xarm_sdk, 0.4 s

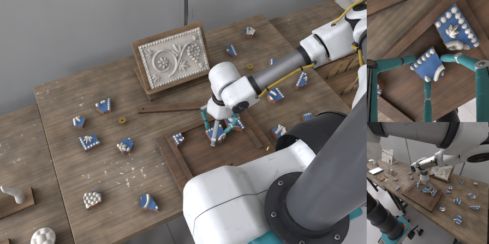R 412 -166 45, 0 0 -100, -92 -40 0, 60, tips 0 -36 199, 32 18 199, -32 18 199. Base. Camera -75 159 997, 50 -21 -84, -38 -93 0
arm.set_servo_cartesian([411.5, -165.7, 45.5, -179.8, -0.1, -66.7])
arm.set_gripper_position(293)
arm.move_thumb(0.0, -36.1, 198.9)
arm.move_index(32.1, 18.1, 199.3)
arm.move_middle(-31.6, 18.2, 199.2)
base.move(0.0, 0.0, 0.0)

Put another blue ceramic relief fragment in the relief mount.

arm.set_servo_cartesian([411.0, -165.0, 53.3, -179.7, -0.1, -66.7])
arm.set_gripper_position(315)
arm.move_thumb(0.0, -38.6, 198.9)
arm.move_index(33.8, 18.6, 199.3)
arm.move_middle(-34.0, 19.3, 199.1)
